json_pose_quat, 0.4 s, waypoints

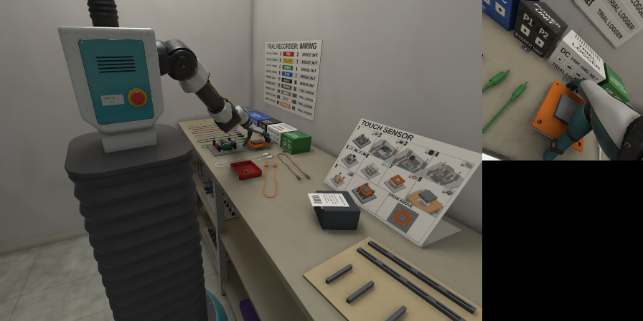R 362 -693 16, -1 -3 -100, -11 -99 3, 96, tips 15 -29 113, 21 120 115, 4 121 115, -12 122 112, -29 118 91. Base. Camera -815 46 534, 80 -44 -41, -48 -88 -1
{"arm": {"position": [0.362, -0.693, 0.016], "rotation": [0.017, 0.998, -0.055, -0.004], "gripper": 0.096, "thumb": [0.015, -0.029, 0.113], "index": [0.021, 0.120, 0.115], "middle": [0.004, 0.121, 0.115], "ring": [-0.012, 0.122, 0.112], "little": [-0.029, 0.118, 0.091]}, "base": [0.000, 0.000, 0.000]}

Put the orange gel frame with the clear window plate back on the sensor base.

{"arm": {"position": [0.362, -0.693, 0.013], "rotation": [0.014, 0.998, -0.055, -0.003], "thumb": [0.015, -0.012, 0.121], "index": [0.021, 0.112, 0.118], "middle": [0.004, 0.117, 0.117], "ring": [-0.012, 0.121, 0.113]}, "base": [0.000, 0.000, 0.001]}
